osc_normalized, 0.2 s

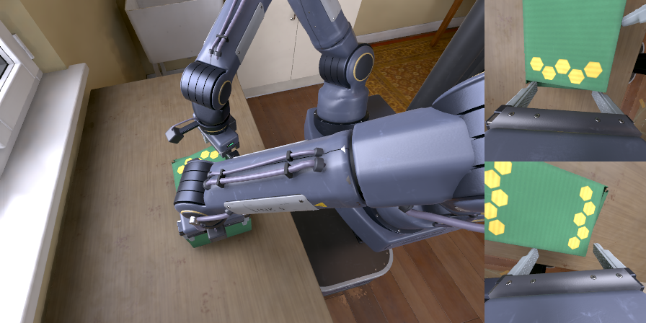R 447 -59 125, -1 -11 -99, 39 -92 9, 110. L 492 114 87, 1 -15 -99, -100 -5 0, 110. Base. Camera 460 332 612, -10 -58 -81, -97 24 -5

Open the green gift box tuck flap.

[0.014, 0.001, 0.050, -0.003, 0.097, -0.010, -1.00, 0.000, 0.000, 0.000, 0.000, 0.000, 0.000, -1.00, 0.000, 0.000, 0.000]
